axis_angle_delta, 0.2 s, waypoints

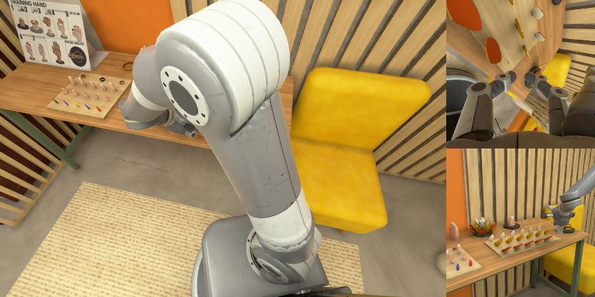R 525 120 112, 39 -63 -68, 36 -58 73, 15, tips 0 -20 176, 30 124 157, 0 18 178, -30 125 157. Base. Head -10 56. Camera 10 145 681, 55 -10 -83, -17 -98 0

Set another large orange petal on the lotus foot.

position: -2.1 3.5 -0.5; rotation: -0.04 -0.04 1.00 17.2; gripper: 1.5; thumb: 0.0 0.0 0.0; index: 0.0 0.0 0.0; middle: 0.0 0.0 0.0; ring: 0.0 0.0 0.0
base: 0.0 0.0 0.0
head: -0.1 0.0
